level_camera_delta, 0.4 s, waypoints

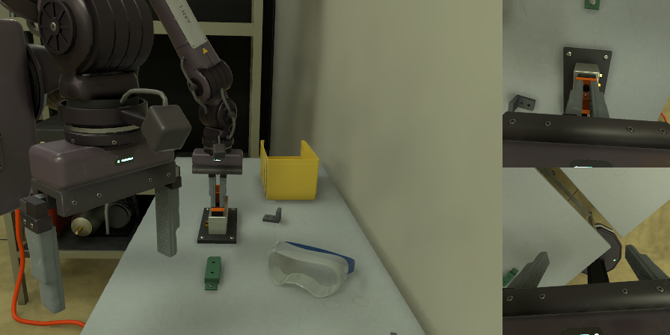R -120 206 347, 0 100 0, -62 0 -78, 110. L -70 371 921, 0 100 0, -100 0 -2, 9. Base. Camera 460, 1 30 95, 100 -2 0

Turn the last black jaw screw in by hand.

R500500500500500500500 L500499500500500500508 B500500500
